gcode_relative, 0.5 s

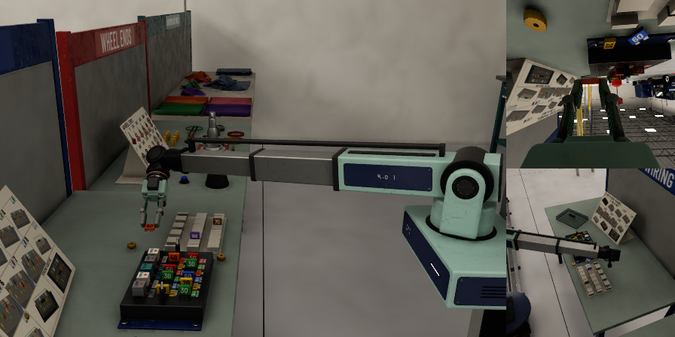R 862 -226 957, 0 81 -59, -100 2 2, 28. Base. Camera 556 1092 1578, 0 -95 -32, -100 -1 2

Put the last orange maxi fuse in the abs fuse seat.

G91 G1 X-66.5 Y92.4 Z20.0 A-38.0 B3.1 C-2.9 S15.8
